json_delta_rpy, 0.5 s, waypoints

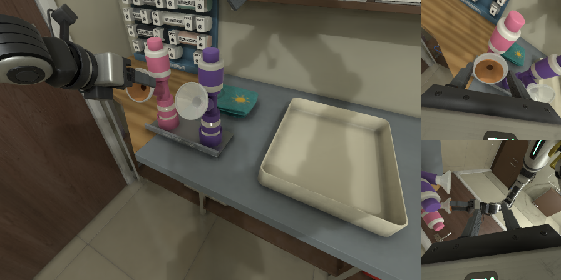R 420 -147 362, -29 82 -50, -86 1 50, 44. L 550 37 189, 65 -50 -57, -48 -85 20, 72. Base. Head -15 43. Camera 120 -21 392, 71 -19 -68, -26 -97 0

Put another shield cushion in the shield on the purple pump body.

{"right": {"position": {"x": -0.1, "y": 0.0, "z": 0.0}}, "left": {"position": {"x": -6.1, "y": 4.8, "z": 5.1}}}
